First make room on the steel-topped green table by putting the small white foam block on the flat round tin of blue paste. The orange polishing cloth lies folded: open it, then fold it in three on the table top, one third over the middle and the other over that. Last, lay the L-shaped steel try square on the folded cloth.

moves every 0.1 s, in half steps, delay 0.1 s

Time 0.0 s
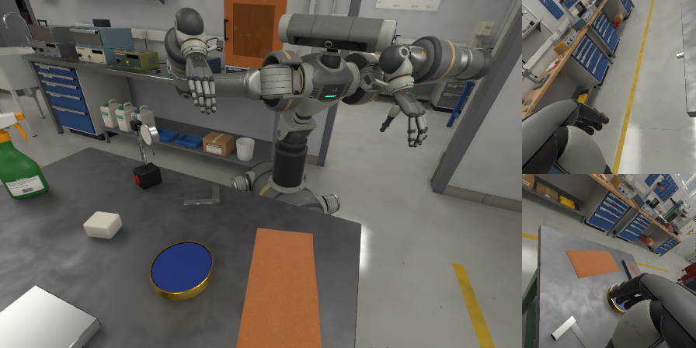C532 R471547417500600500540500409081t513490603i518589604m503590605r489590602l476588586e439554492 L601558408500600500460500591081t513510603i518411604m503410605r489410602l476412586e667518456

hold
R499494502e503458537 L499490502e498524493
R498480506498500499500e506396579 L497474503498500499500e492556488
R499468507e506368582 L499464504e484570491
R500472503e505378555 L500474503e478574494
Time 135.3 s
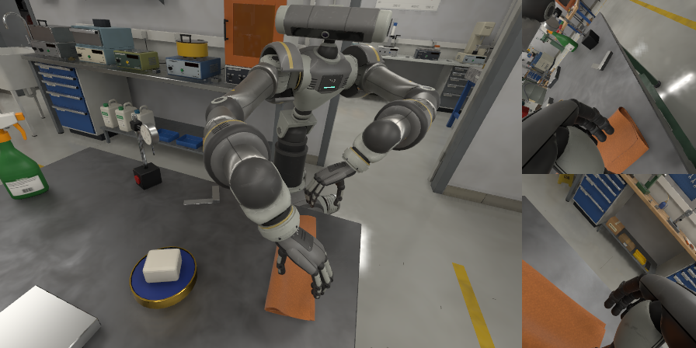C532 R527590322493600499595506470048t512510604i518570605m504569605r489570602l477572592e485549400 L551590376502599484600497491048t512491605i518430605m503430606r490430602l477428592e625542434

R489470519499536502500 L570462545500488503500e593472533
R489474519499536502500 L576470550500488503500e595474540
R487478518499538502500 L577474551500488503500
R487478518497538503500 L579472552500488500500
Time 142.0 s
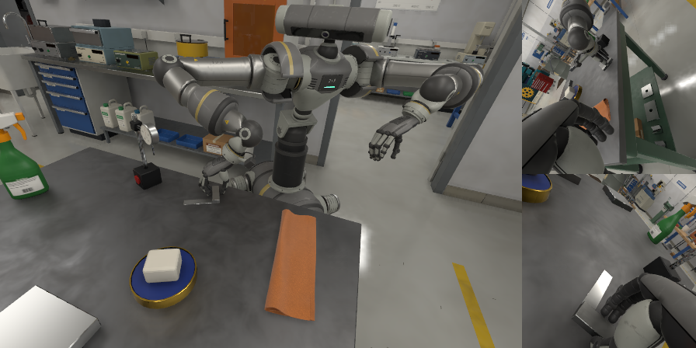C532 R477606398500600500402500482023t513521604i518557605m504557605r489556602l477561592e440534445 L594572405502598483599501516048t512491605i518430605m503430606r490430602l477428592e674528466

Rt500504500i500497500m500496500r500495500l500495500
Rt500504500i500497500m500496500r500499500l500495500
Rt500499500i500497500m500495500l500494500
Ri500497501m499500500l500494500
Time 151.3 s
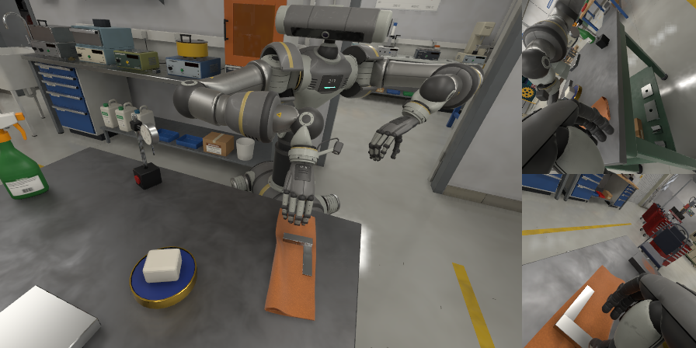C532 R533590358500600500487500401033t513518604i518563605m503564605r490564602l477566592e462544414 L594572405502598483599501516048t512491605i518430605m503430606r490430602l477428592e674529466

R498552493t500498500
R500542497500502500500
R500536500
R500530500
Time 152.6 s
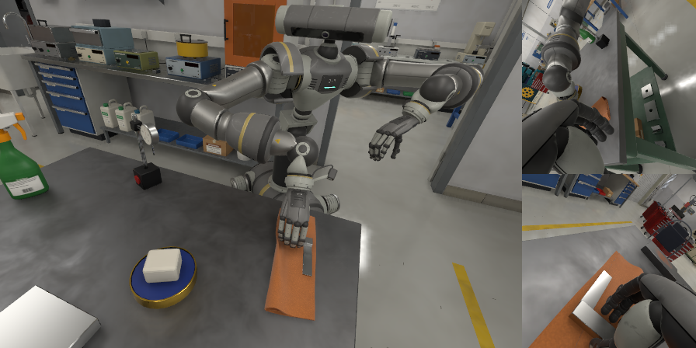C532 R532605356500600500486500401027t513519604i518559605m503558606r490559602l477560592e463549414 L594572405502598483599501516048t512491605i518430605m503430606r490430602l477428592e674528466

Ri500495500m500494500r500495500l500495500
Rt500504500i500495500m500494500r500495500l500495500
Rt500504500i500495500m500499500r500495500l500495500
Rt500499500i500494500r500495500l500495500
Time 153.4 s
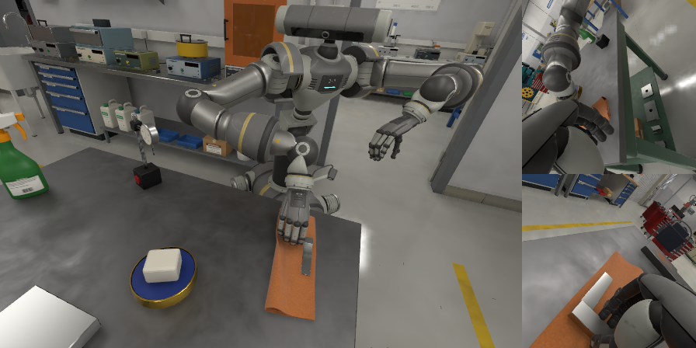C532 R532605356500600500486500401015t513523604i518552605m503551605r490549603l476549592e463549414 L594572405502598483599501516048t512491605i518430605m503430606r490430602l477428592e674528466

Ri499485494m501491496r500495498l500498500
Rt502524490r500497499
hold
Rr500499500
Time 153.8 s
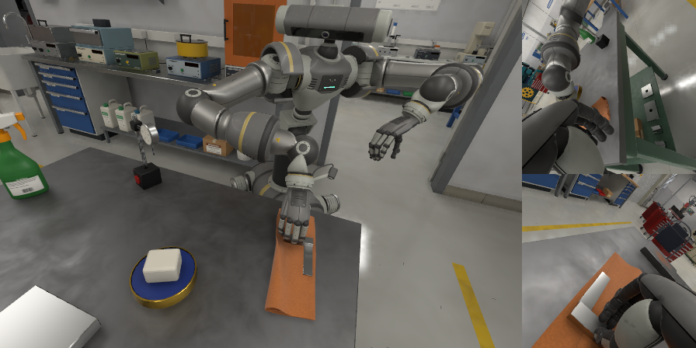C532 R532604356500600499486499401007t514530603i517548604m504550605r490545601l476547592e464549414 L594572405502598482599501516048t512491605i518430605m503430606r490430602l477428592e674528466

R497500500
R496488502
R494478500
R496470502
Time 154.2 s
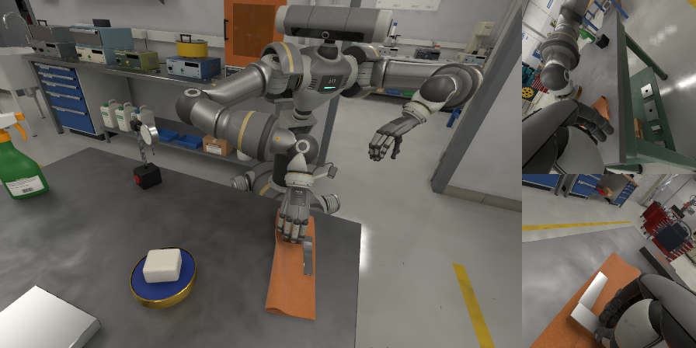C532 R532603356500600500486500401007t513530603i517548604m504551605r490544601l476547592e463549414 L594572404502598483599501516048t512491605i518430605m503430606r490430602l477428592e674529466

R497476503t502520490i500490496m500490496r500499500
Rt502514492i500489496m500495499l500497500
R498500499t499491505i501505502m499504503r500501501l500499500
Rt500494505i501501502m499501503r500499501l501498500
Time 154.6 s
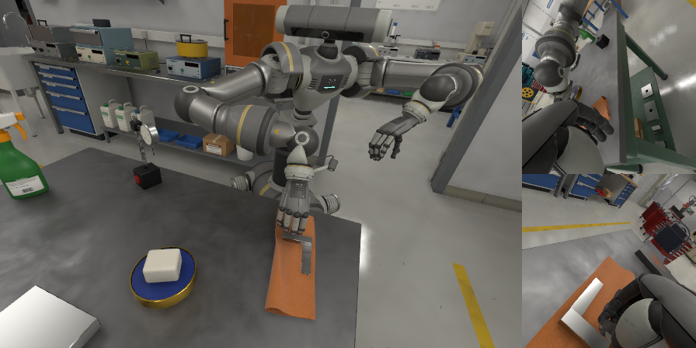C532 R531599357500600500486500401000t513540600i517546604m504543603r490543601l476545592e462547414 L594572405502598483599501516048t512491605i518430605m503430606r490430602l477428592e674528466

Rt500496504i500499502m499499502
Rt500502501
R500498500i500494500m500497500l500499500
R501496498t501511496i500494497m501497498
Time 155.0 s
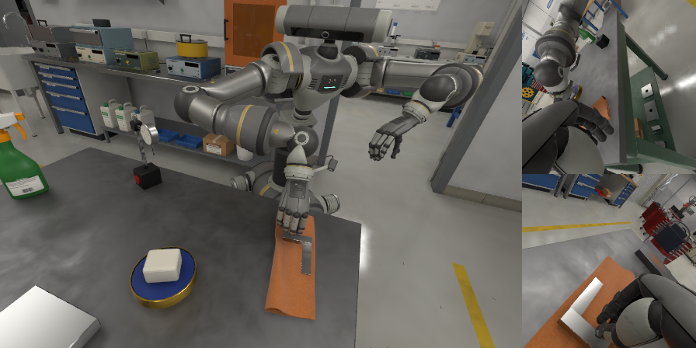C532 R531599357500600500486500401000t513535605i518546606m503543605r490542602l477544592e462547414 L594572405502598482599501516048t512491605i518430605m503430606r490430602l477428592e674528466

Rt502521491i499488495m501494497
R502498501t502520491
Rt501509497i499494498m500497499
Rt501501500i500497499m500499500
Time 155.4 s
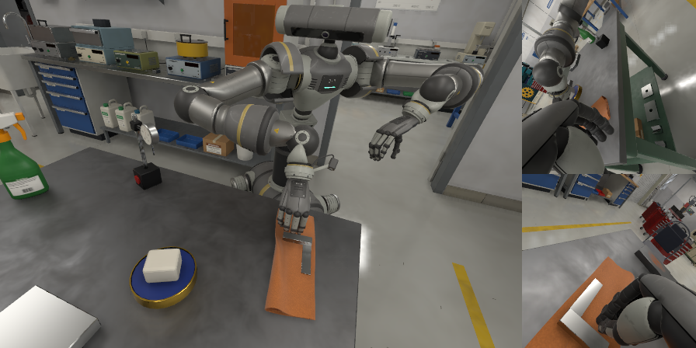C532 R531598357500600500486500401000t512540603i518545606m504542605r490542602l477544592e462547414 L594572405502598482599501516048t512491605i518430605m503430606r490430602l477428592e674528466

Ri500497499
R501502498t500498499i500500499m500502500r500503501l499503501
R501504498500502500500t500489500i500508500m500509500r500509501l499508501
R502508501t500481500i501515500m500520502r500518501l499515500
R502508501500504500500t500481501i500516501m500514500r500514500l501516499
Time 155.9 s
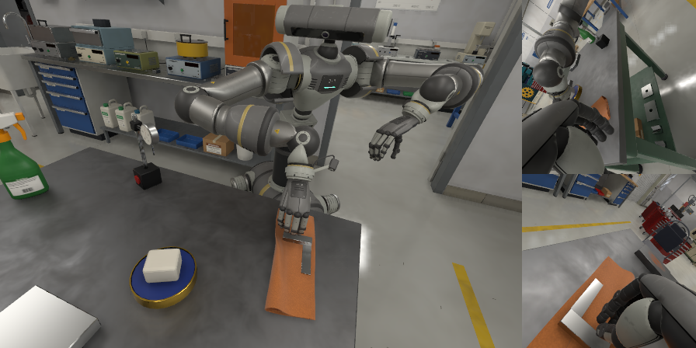C532 R532598356500600500485500401003t513533604i518549605m503547605r490548603l476549593e463548414 L594572405502598482599501516048t512491605i518430605m503430606r490430602l477428592e674528466

R502506501t500487500i500510500m500511499r500508499
R502506501500502500500t500495500i499504499r500505499l501507500
R502508501500502500500m500503500
R503508500500504500500
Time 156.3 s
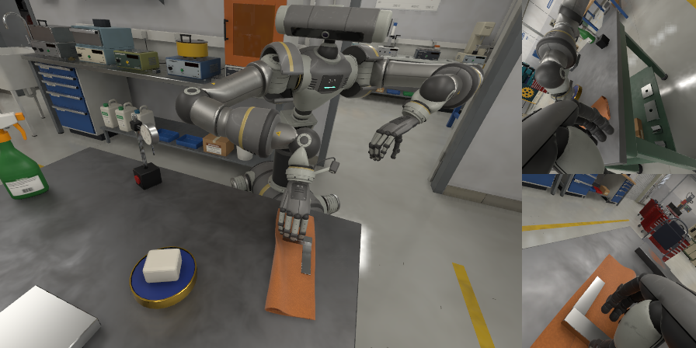C532 R532600357500600500483500401031t513517604i518561605m503561605r490560602l477563592e463548414 L594572405502598482599501516048t512491605i518430605m503430606r490430602l477428592e674528466

R503506500
R502506501500502500500
R502510501
R502516501
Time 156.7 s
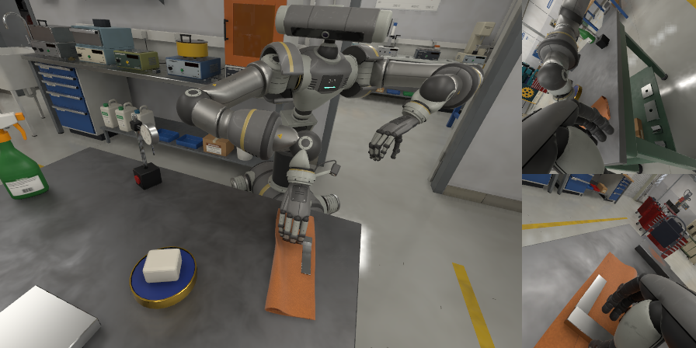C532 R532602357500600500481500402032t513517604i518562605m503562605r490562602l477564592e464549413 L594572405502598482599501516048t512491605i518430605m503430606r490430602l477428592e674528466

R500518500
R498518499
R500512500
hold
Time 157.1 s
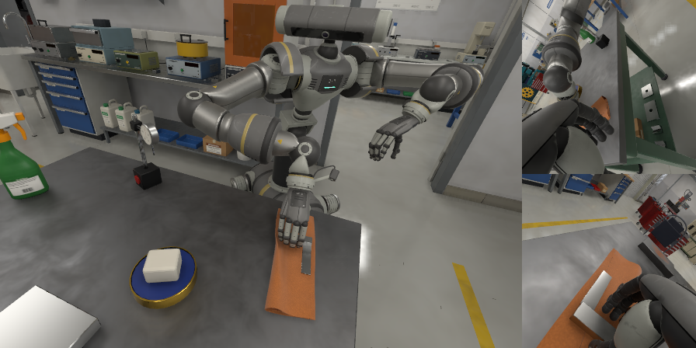C532 R532605357500600500481500402032t513517604i518562605m503562605r490562602l477564592e464550413 L594572405502598483599501516048t512491605i518430605m503430606r490430602l477428592e674528466

hold
Rt500501500m500499500l500501500
Rt500504500i500497500m500495500r500496500l500497500
Rt500505500i500496500m500495500r500495500
Rm500495500
Rt500504500i500496500m500494500r500495500l500496500
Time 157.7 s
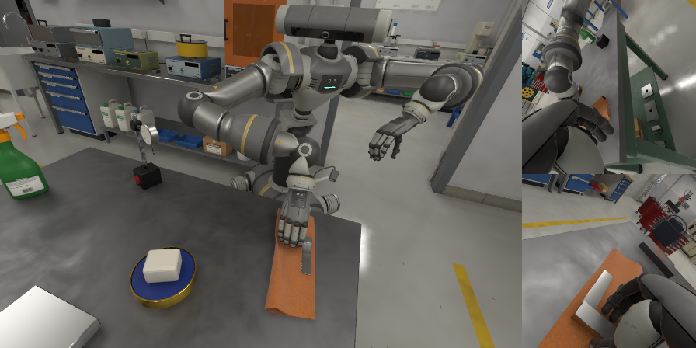C532 R533605357500600500481500402026t513520604i518560605m503558605r490559602l477562592e464551413 L594572405502598483599501516048t512491605i518430605m503430606r490430602l477428592e674528466

Rt500504500i500496500m500495500r500495500l500496500
Rm500494499l500495500
Rt500499500i500496500m500499499r500495500l500495500
Ri500496501r500495500l500494500
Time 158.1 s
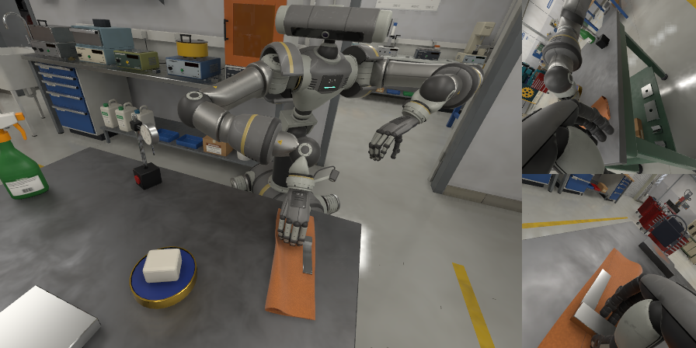C532 R533605357500600500481500402019t513523605i518555605m503553606r490554602l477558592e464551413 L594572405502598482599501516048t512491605i518430605m503430606r490430602l477428592e674528466

Rr500497500l500494500
Ri500495500r500501500l500494500
Rt500503499r500499500l500495500
Rt501513497i500493498m500498500r500498499l501498499
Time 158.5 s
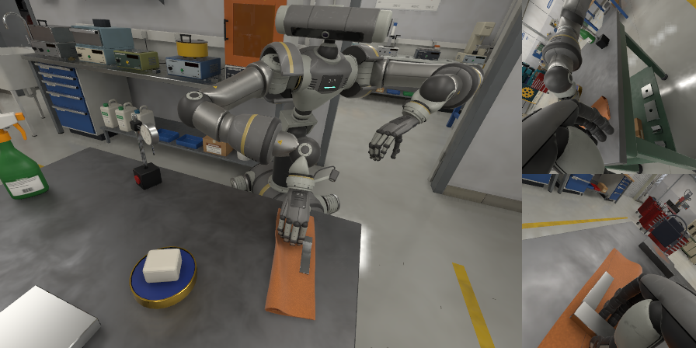C532 R533605357500600500481500402019t513521605i518552606m503553605r489551602l476550592e464551413 L594572405502598483599501516048t512491605i518430605m503430606r490430602l477428592e674528466

Rt502523492i499489495m500495498r500497499
Rt503528490i499485494m500494498r500496499
Ri499485494
Rt502526490i499484494m501494498l500499500
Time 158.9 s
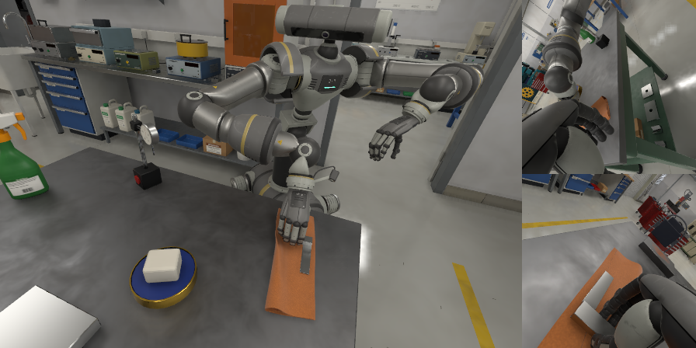C532 R533605357500600500481500402015t513524604i518551606m503551604r489551602l477548591e464551413 L594572405502598483599501516048t512491605i518430605m503430606r490430602l477428592e674529466

Rr501495498
hold
Ri499483493
R500494500
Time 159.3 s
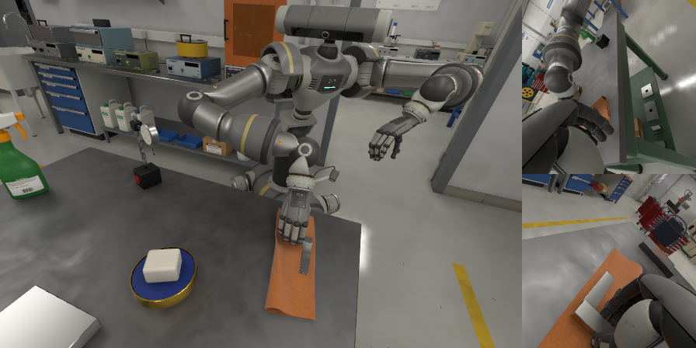C532 R533605357500600500481500402015t513524604i517551606m504551605r489550602l477547591e464551413 L594572405502598482599501516048t512491605i518430605m503430606r490430602l477428592e674528466

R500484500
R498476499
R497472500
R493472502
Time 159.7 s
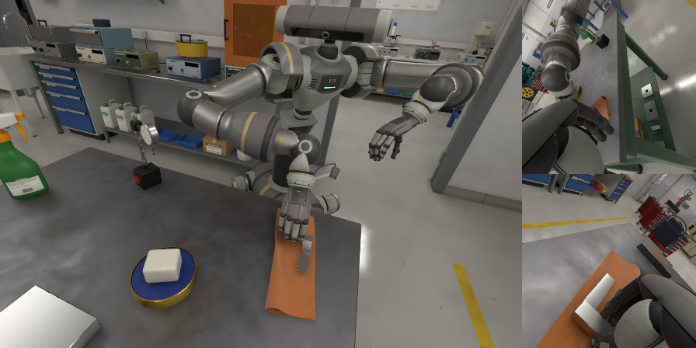C532 R532603357500600500481500402015t514524604i517551606m504551605r490550602l477547591e464550413 L594572404502598483599501516048t512491605i518430605m503430606r490430602l477428592e674529466

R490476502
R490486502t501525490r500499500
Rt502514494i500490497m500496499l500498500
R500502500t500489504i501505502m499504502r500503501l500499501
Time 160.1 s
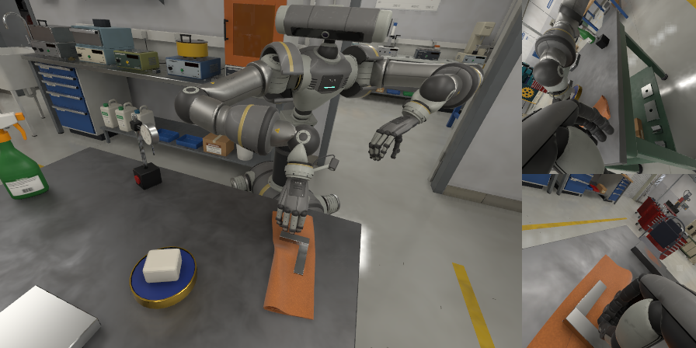C532 R531598357500600500481500402000t512538600i517544603m504546603r490546601l477547591e462548414 L594572405502598482599501516048t512491605i518430605m503430606r490430602l477428592e674528466

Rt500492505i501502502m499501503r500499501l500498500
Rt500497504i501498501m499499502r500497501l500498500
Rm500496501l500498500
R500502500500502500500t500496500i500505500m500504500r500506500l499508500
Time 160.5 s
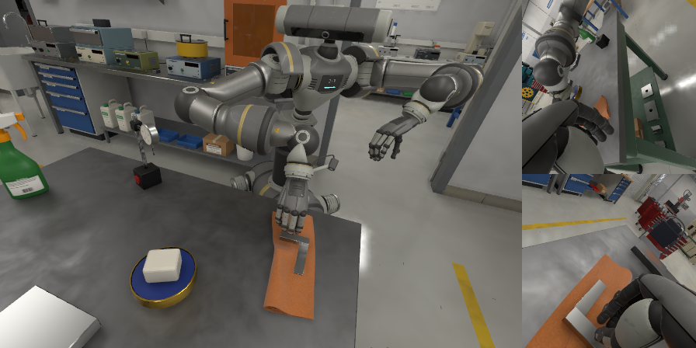C532 R531598357500600500481500402003t512531604i518546606m503547606r490546602l477545592e462548414 L594572405502598483599501516048t512491605i518430605m503430606r490430602l477428592e674529466

R500504500499504502500t500491500i500511500m500510500r500510500l500510500
R501508498497506500500t500487500i500514500m500513500r500509499l500513500
R501508498497506500500t500488500i500513500m500512500r500511500l500510500
R500508500497508500500r500509500l500509500
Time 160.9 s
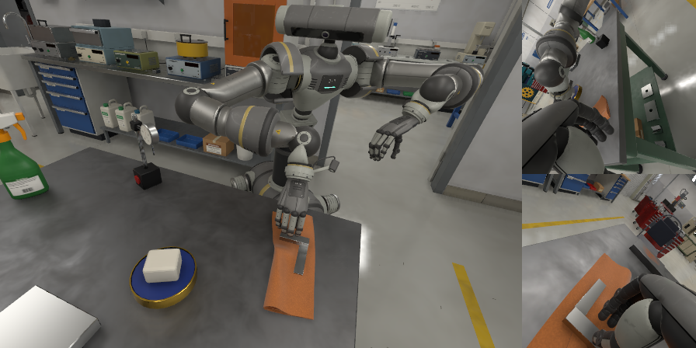C532 R531599357500600499478499402016t512525605i518553606m503554605r490553602l477554592e463549414 L594572405502598483599501516048t512491605i518430605m503430606r490430602l477428592e674528466

R500508500497508500500l500506500
R500508500499506502500
R501510498499506502500
R501512498498506499500
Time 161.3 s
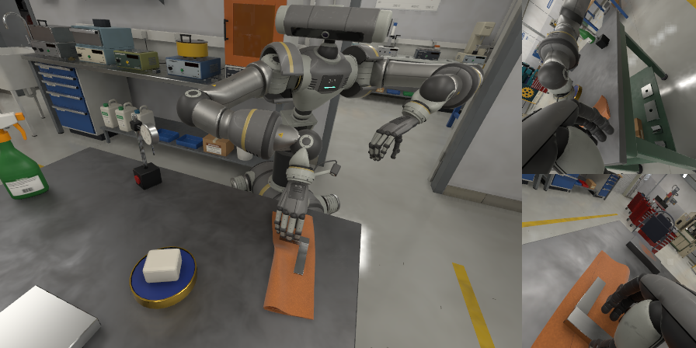C532 R531601357499600497473497404032t512518605i518562606m503562605r490562602l476563592e464550413 L594572405502598482599501516048t512491605i518430605m503430606r490430602l477428592e674528466

R500514500
R500516500
R500518500
R500514500
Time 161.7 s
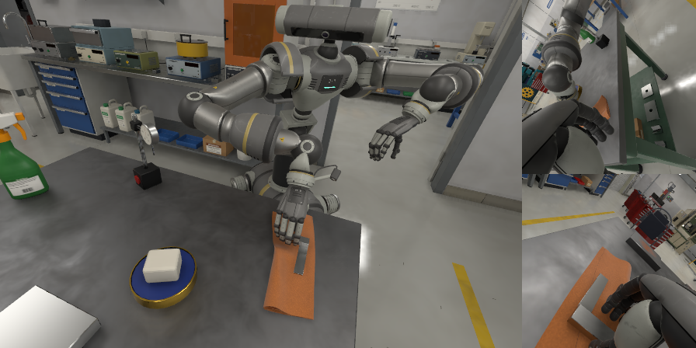C532 R531604357500600496471496404032t512517605i518562606m503562605r490562602l477563592e465551413 L594572405502598482599501516048t512491605i518430605m503430606r490430602l477428592e674528466

hold
hold
hold
Rt500504500i500496500m500496500r500497500l500497500
Rt500506500i500494500m500495500r500495500l500495500
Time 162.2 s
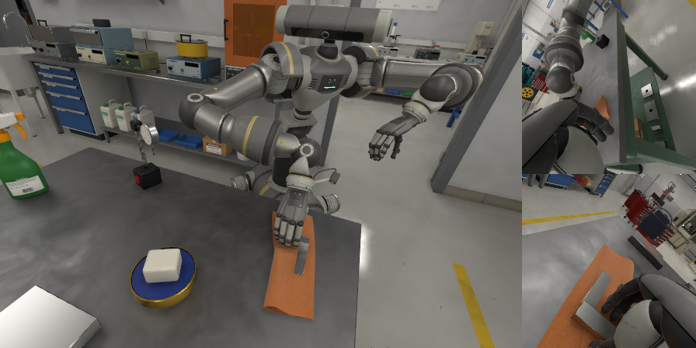C532 R531606357500600496471496404032t512517605i518562606m503562605r490562602l476563592e465552413 L594572405502598482599501516048t512491605i518430605m503430606r490430602l477428592e674528466

Rt500506500i500494500m500495500
Rt500506500i500493500m500494500r500495500l500495500
Rt500505500i500494500m500494500r500495500l500495500
Rt500499500i500493500m500494500r500495500l501494500
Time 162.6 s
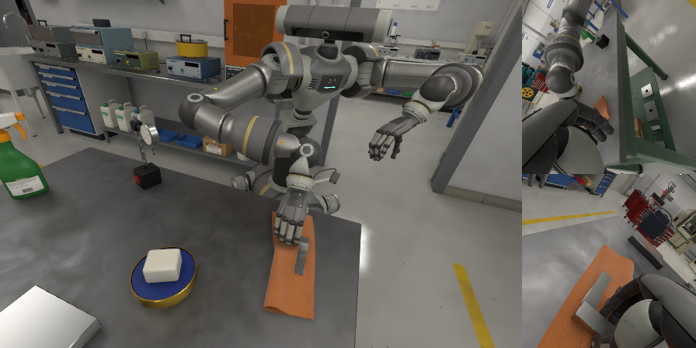C532 R531606357500600496471496404019t512523605i518554606m503555606r490556602l476557592e465552413 L594572405502598482599501516048t512491605i518430605m503430606r490430602l477428592e674529466

R500502500t501502499i500497499m500499499r500495500l501494500
Rt501510497i499495498m500498499r500493500l500494500
Rt502519494i499494497
Rt502522493i499491497m500496498r500498499
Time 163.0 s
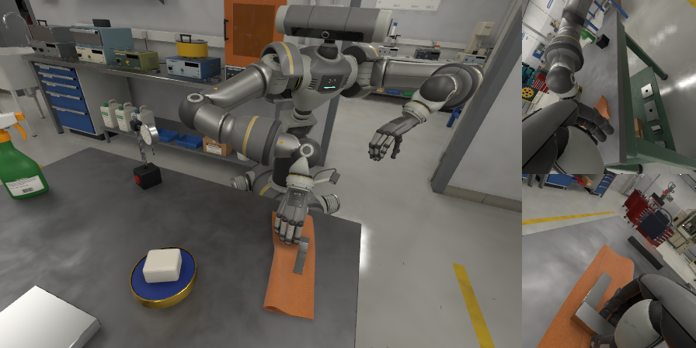C532 R531606357500600496471496404017t513523605i518552606m503552605r490551603l477550592e465552413 L594572405502598483599501516048t512491605i518430605m503430606r490430602l477428592e674529466

Rr500496498
R500500500t501519494i500489497m501495498
Rr500497499
hold
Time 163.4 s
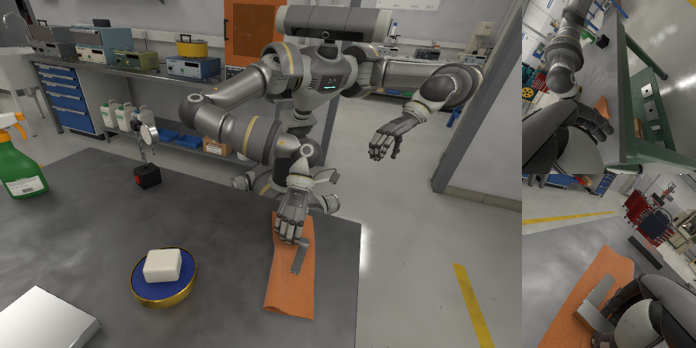C532 R531606357500600496471496404015t513525605i518553606m504552605r489551602l476549592e465552413 L594572405502598483599501516048t512491605i518430605m503430606r490430602l477428592e674529466

Rt500519493i499489496r501497499
R500498500
R500492500
R500488500
R500486500
R500488500t499518494
